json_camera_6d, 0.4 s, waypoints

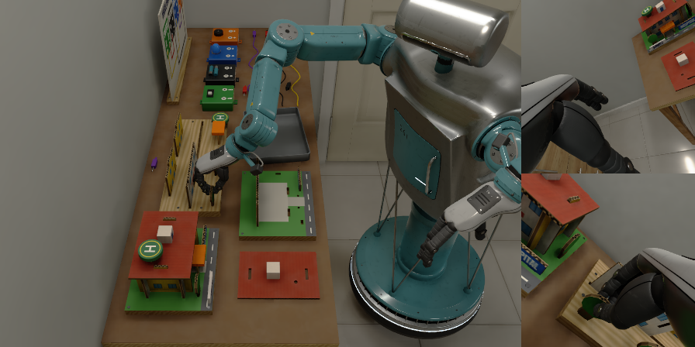R -124 40 1256, -8 71 70, -100 -6 -5, 1, tips 15 38 124, 21 54 125, 4 54 125. L 331 123 855, 1 71 70, 92 -27 27, 96, tips 15 12 123, 21 -106 124, 4 -106 125. Base. Camera 981, -1 -71 -70
{"right": {"position": [-0.124, 0.040, 1.256], "rotation": [-0.004, 0.701, -0.713, -0.997, -0.058, -0.052], "gripper": 0.001, "thumb": [0.015, 0.038, 0.124], "index": [0.021, 0.054, 0.125], "middle": [0.004, 0.054, 0.125]}, "left": {"position": [0.331, 0.123, 0.855], "rotation": [-0.385, -0.644, 0.661, 0.923, -0.274, 0.271], "gripper": 0.096, "thumb": [0.015, 0.012, 0.123], "index": [0.021, -0.106, 0.124], "middle": [0.004, -0.106, 0.125]}, "base": [0.000, 0.000, 0.000]}

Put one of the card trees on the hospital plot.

{"right": {"position": [-0.124, 0.010, 1.226], "rotation": [-0.004, 0.701, -0.713, -0.997, -0.058, -0.052], "gripper": 0.000, "thumb": [0.017, 0.053, 0.118], "index": [0.020, 0.045, 0.121], "middle": [0.004, 0.050, 0.123]}, "left": {"position": [0.331, 0.123, 0.855], "rotation": [-0.385, -0.644, 0.661, 0.923, -0.274, 0.271], "gripper": 0.096, "thumb": [0.015, 0.012, 0.123], "index": [0.021, -0.106, 0.124], "middle": [0.004, -0.106, 0.125]}, "base": [0.000, 0.000, 0.000]}
